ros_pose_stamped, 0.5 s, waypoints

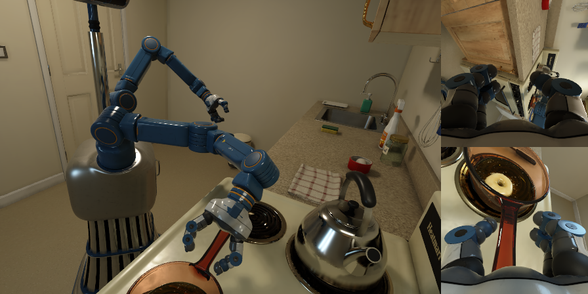R 258 -722 77, -67 -47 -58, -72 61 34, 50, tips 0 -37 116, 15 35 117, -16 36 117. L 523 90 124, 48 -72 -50, 28 -42 86, 45, tips 0 34 116, 15 -34 117, -15 -34 117. Camera 157 -1069 471, 28 87 -40, 96 -27 8
right_pose: {position: {x: 0.2583, y: -0.7217, z: 0.0770}, orientation: {x: 0.442, y: -0.770, z: 0.041, w: 0.458}}
right_gripper: {position: 0.0498}
right_thumb: {thumb_x: 0.0000, thumb_y: -0.0370, thumb_z: 0.1158}
right_index: {index_x: 0.0152, index_y: 0.0352, index_z: 0.1171}
right_middle: {middle_x: -0.0155, middle_y: 0.0357, middle_z: 0.1171}
left_pose: {position: {x: 0.5232, y: 0.0899, z: 0.1245}, orientation: {x: 0.829, y: 0.251, z: 0.144, w: 0.478}}
left_gripper: {position: 0.0453}
left_thumb: {thumb_x: 0.0000, thumb_y: 0.0343, thumb_z: 0.1161}
left_index: {index_x: 0.0149, index_y: -0.0335, index_z: 0.1175}
left_middle: {middle_x: -0.0148, middle_y: -0.0336, middle_z: 0.1174}

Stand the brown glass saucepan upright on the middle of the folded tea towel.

right_pose: {position: {x: 0.2677, y: -0.7273, z: 0.0774}, orientation: {x: 0.434, y: -0.774, z: 0.036, w: 0.459}}
right_gripper: {position: 0.0487}
right_thumb: {thumb_x: 0.0000, thumb_y: -0.0368, thumb_z: 0.1158}
right_index: {index_x: 0.0152, index_y: 0.0353, index_z: 0.1170}
right_middle: {middle_x: -0.0154, middle_y: 0.0358, middle_z: 0.1170}
left_pose: {position: {x: 0.5227, y: 0.0901, z: 0.1241}, orientation: {x: 0.829, y: 0.251, z: 0.146, w: 0.478}}
left_gripper: {position: 0.0461}
left_thumb: {thumb_x: 0.0000, thumb_y: 0.0344, thumb_z: 0.1160}
left_index: {index_x: 0.0149, index_y: -0.0335, index_z: 0.1178}
left_middle: {middle_x: -0.0148, middle_y: -0.0341, middle_z: 0.1177}
